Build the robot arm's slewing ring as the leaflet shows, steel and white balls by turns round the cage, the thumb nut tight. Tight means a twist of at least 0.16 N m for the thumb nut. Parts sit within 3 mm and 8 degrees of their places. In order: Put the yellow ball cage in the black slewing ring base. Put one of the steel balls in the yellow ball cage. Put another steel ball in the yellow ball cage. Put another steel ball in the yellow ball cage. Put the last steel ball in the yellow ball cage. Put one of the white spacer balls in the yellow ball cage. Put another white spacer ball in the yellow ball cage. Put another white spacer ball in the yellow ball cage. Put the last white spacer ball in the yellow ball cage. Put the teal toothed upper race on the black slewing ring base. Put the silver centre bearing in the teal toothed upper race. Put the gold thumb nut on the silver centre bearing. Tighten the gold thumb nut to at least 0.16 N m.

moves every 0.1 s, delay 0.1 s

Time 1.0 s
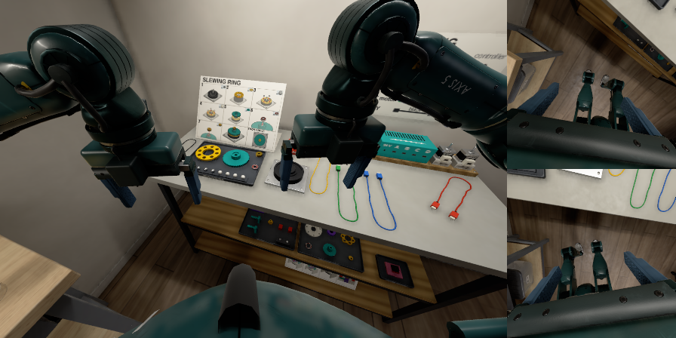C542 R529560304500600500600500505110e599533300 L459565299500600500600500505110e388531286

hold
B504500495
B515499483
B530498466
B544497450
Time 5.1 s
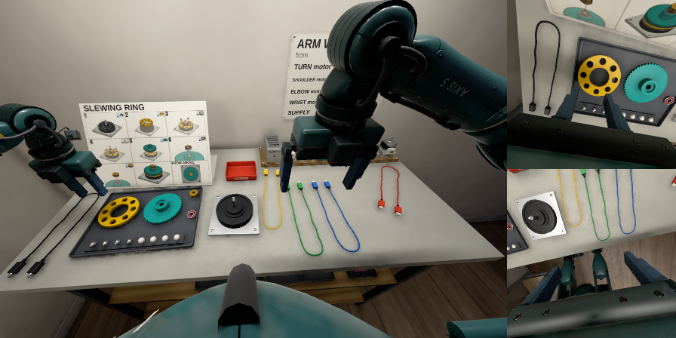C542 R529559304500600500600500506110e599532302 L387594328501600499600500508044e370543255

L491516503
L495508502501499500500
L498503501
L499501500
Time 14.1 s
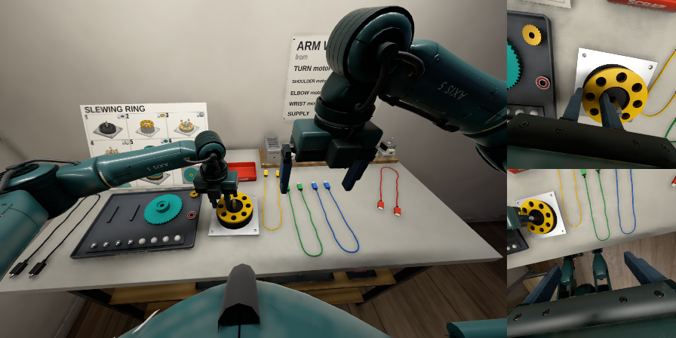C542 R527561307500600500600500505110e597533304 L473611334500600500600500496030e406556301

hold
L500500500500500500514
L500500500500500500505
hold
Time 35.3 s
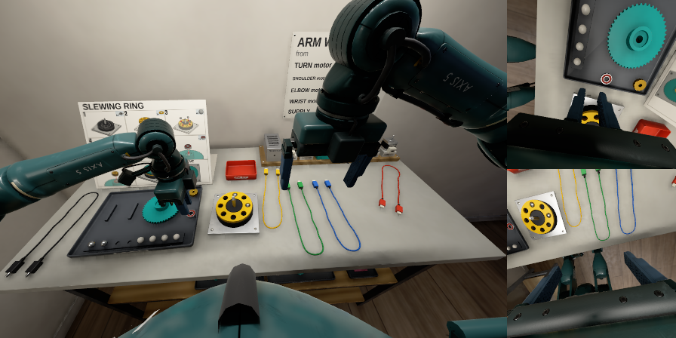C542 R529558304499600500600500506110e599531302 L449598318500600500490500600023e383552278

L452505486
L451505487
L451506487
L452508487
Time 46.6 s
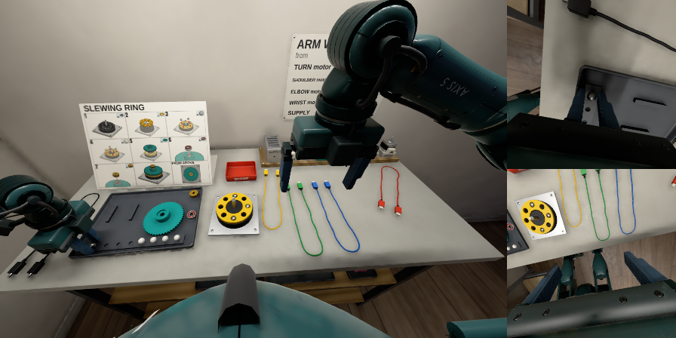C542 R529559304500600500600500506110e599532302 L390618302500600500490500600019e366543234

hold
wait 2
L500495501
L502490501
L508484503
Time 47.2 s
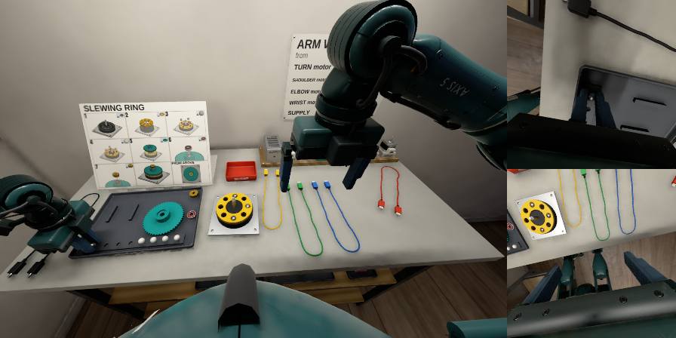C542 R529559304500600500600500506110e599532302 L390617302500600499490501600015e366543234

L516480504
L529478509
L539480513
L547485515
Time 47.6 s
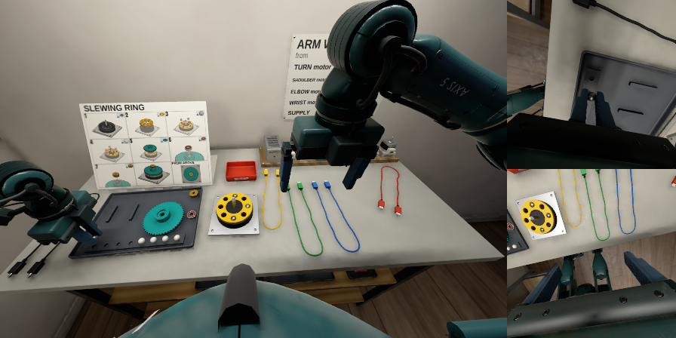C542 R529559304500600500600500506110e599532302 L400608305500600500490500600015e366545240

L550490516e510511541
L551493517
L552494518
L551496517
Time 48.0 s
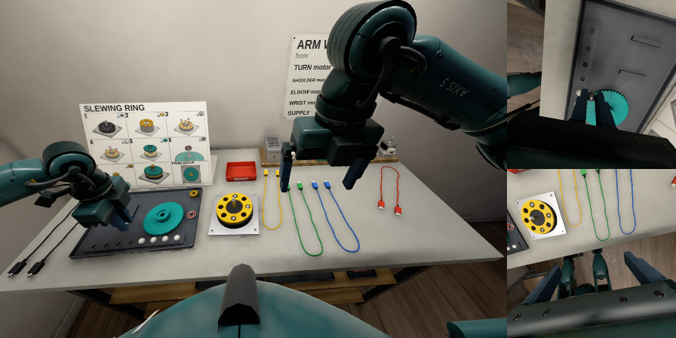C542 R529559304500600500600500506110e599532302 L418604311499600499490500600015e370549254

L550496518
L552496517e528506545
L553496516
L552497515
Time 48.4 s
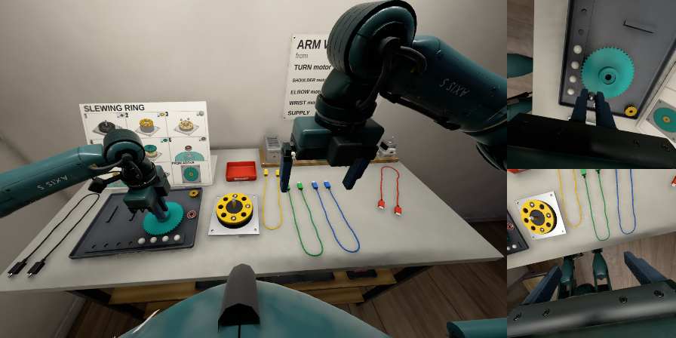C542 R529559304500600500600500506110e599532302 L440602319500600499490501599015e381554274

L550498515
L548500515
L545501515
L537505513
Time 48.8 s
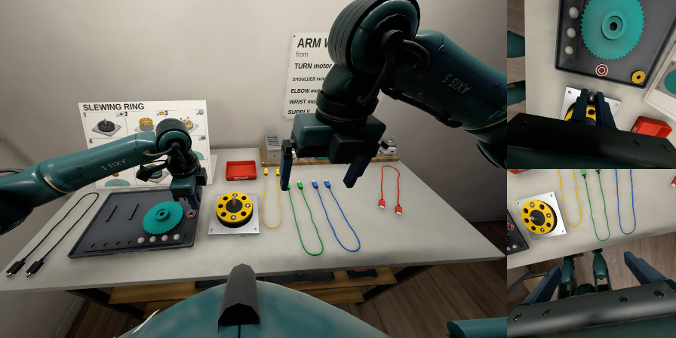C542 R529558304500600500600500506110e598531302 L462601325499600499490501599015e397555290

L527510509
L515512504
L507510501
L502505500
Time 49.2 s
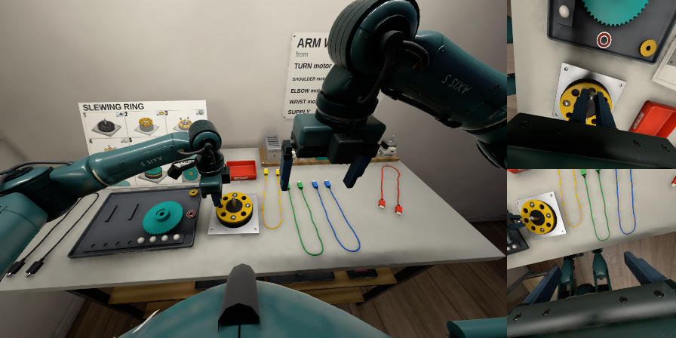C542 R529558304500600500600500506110e598531302 L474604330499600499490501600015e407557296

L500502500
hold
hold
L501503500
L501506500
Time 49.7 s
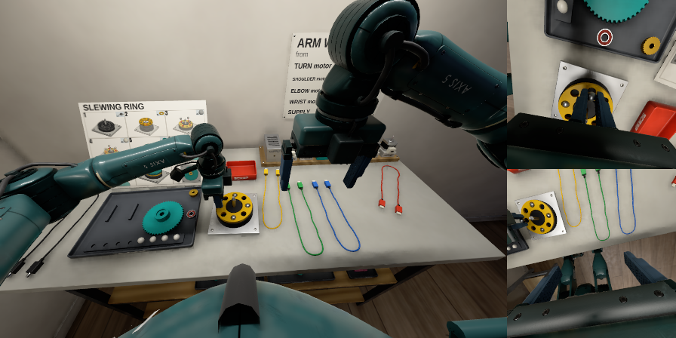C542 R529558304500600500600500506110e599531302 L474606330500600500490500600015e407557296

L501508500
L501507500
L500504500
hold
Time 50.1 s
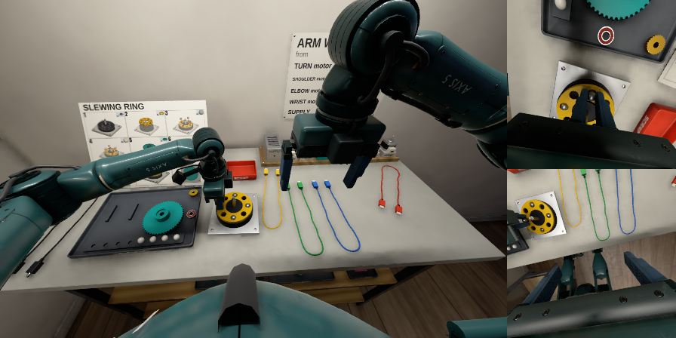C542 R529558304500600500600500506110e599531302 L475608330500600500490500599015e408559296

L500500500
hold
L500500500500500500514
L500500500500500500508
hold
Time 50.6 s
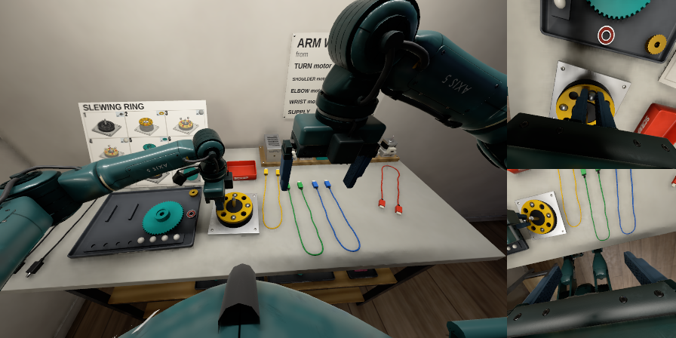C542 R529558304500600500600500506110e599531302 L475609330500600500490500600015e408559296

hold
hold
hold
L499493499
L497486497
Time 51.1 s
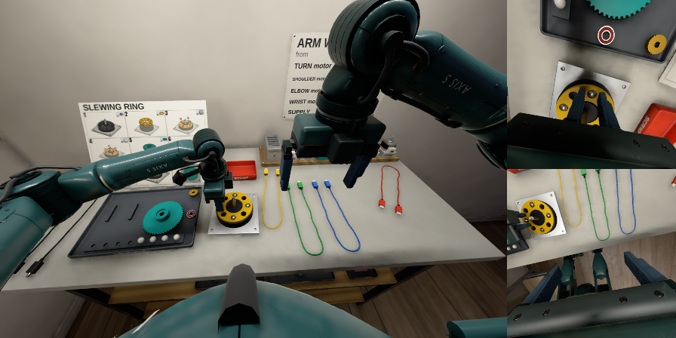C542 R529558304500600500600500506110e599531302 L475608329500600499490501600023e408559296

L487481490
L476482482
L467489476
L464498473
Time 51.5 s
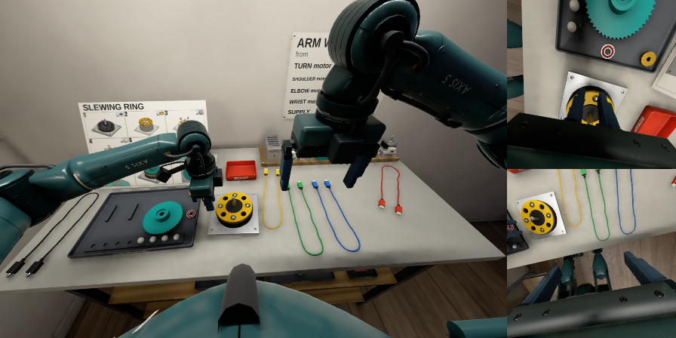C542 R529558304500600500600500506110e598531302 L468601324500600500490500600023e402556293

L461505472
L461510472
L466517475
L473524479
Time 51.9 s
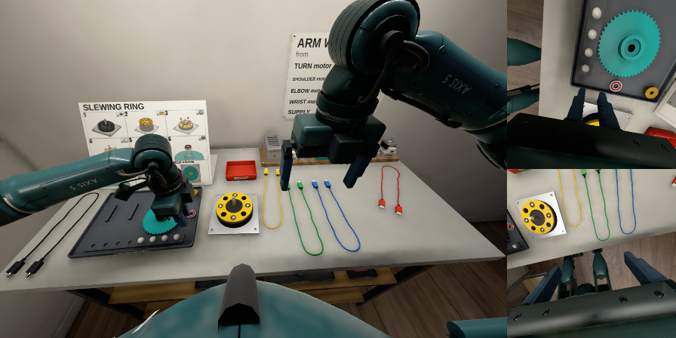C542 R529558304500600500600500506110e599531302 L451604312500600500490500599023e386556280

L484523488
L494517495
L499509499
hold
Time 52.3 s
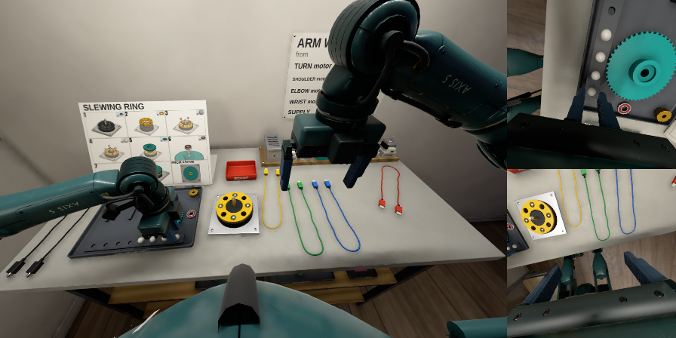C542 R529558304500600500600500506110e599531302 L446613308500600500490500600023e380558271

hold
L500500500
hold
L501503500
L501506501
L501508501
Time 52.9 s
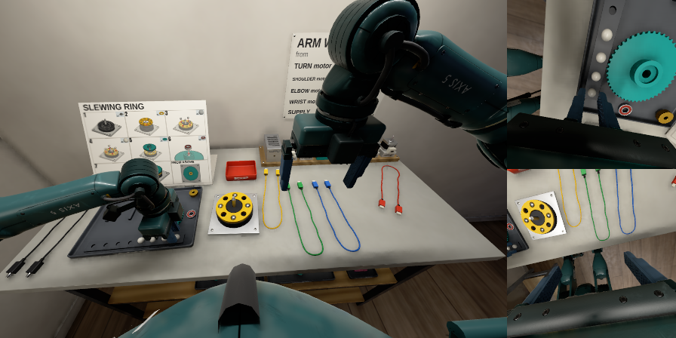C542 R529558304500600500600500506110e599531302 L446613308500600500490500600023e380558271

L501508500
L501508500
L500507500
L500504500
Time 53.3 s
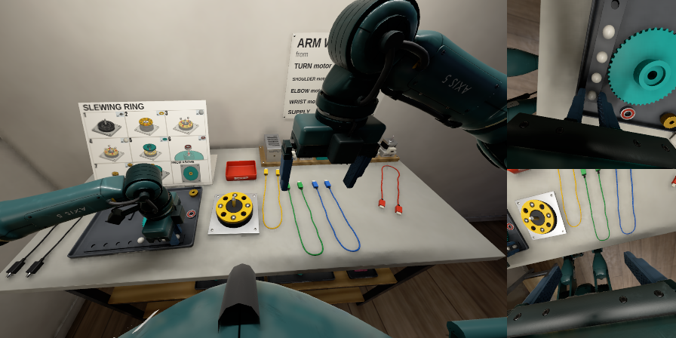C542 R529558304500600500600500506110e599531302 L446616308500600500490500600023e381560271

hold
hold
L500501500500500500486
hold
hold
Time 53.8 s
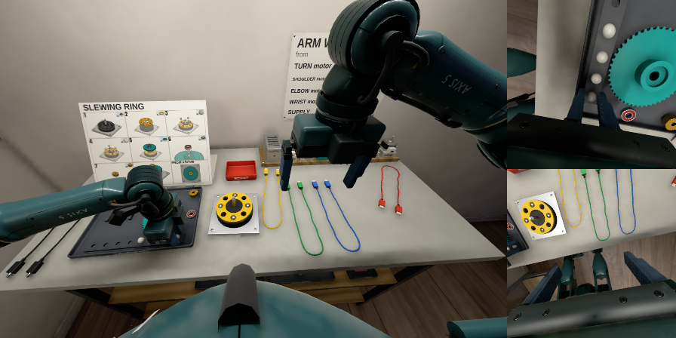C541 R530558305500600500600500506110e600531303 L447617309500600500490500600020e382560272

hold
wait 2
L500496500
L501490501
L506481504
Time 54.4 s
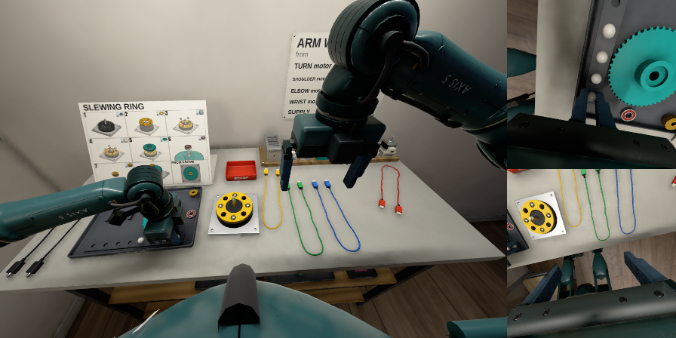C542 R529558304500600500600500506110e599531302 L446617308500600500490500600015e381560271

L512475509
L521472515
L530472519
L537476522
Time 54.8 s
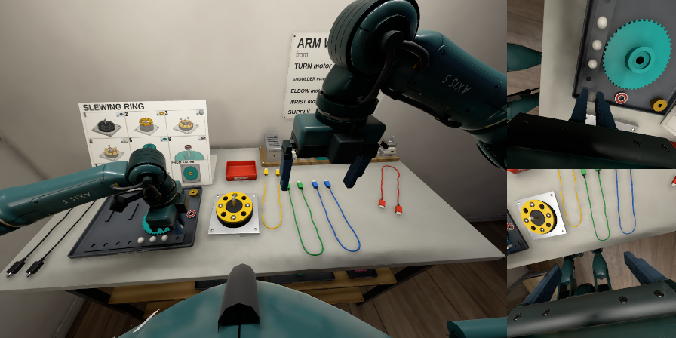C541 R530558305500600500600500506110e600531303 L452607313500600500490500600015e386557279

L540480523
L542481524
L542482525
L541487526
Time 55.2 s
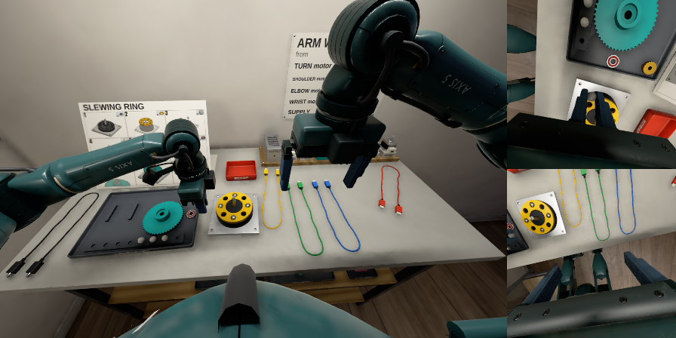C542 R529558304500600500600500506110e599531302 L468598321500600499490501599015e400555292

L541492526
L540501526
L537511524
L525521516
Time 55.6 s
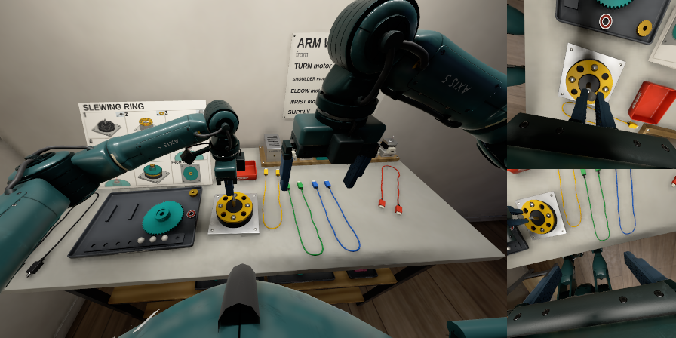C542 R529558304500600500600500506110e599531302 L487595334499600499490501599015e422553303

L513527508
L503524503
L500516501
L499508500
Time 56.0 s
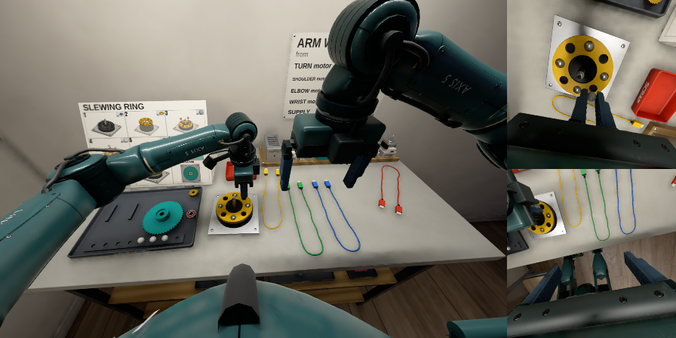C542 R529558304500600500600500506110e598531302 L492604337500600499490501599015e426556304

hold
hold
hold
L500503501
L500506502
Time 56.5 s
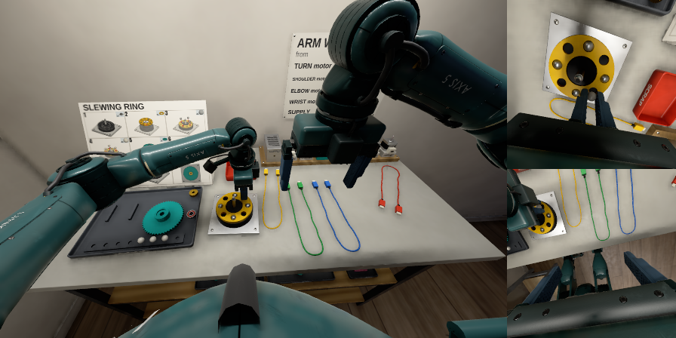C542 R529558304500600500600500506110e599531302 L492606337500600500490500600015e425557303

L500507502
L500506501
L500504500
hold
